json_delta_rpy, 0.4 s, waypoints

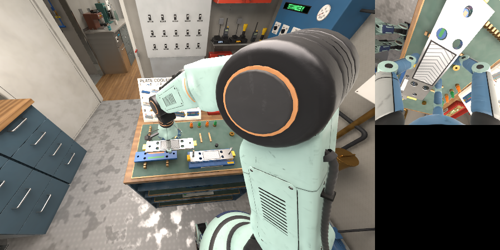R 396 262 154, 1 1 -100, 100 2 1, 67, tips 0 -47 147, 32 21 147, -33 21 146. Base. Head -5 49. Camera 46 204 680, 66 -5 -75, -8 -100 0

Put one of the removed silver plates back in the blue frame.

{"arm": {"position": {"x": -9.5, "y": -89.3, "z": 0.9}, "rotation": {"roll": -0.3, "pitch": 0.2, "yaw": 0.0}, "grip": 0.30, "thumb": {"thumb_x": 0.0, "thumb_y": 12.8, "thumb_z": -2.9}, "index": {"index_x": -1.6, "index_y": -7.7, "index_z": -1.2}, "middle": {"middle_x": 1.6, "middle_y": -7.2, "middle_z": -1.2}}}
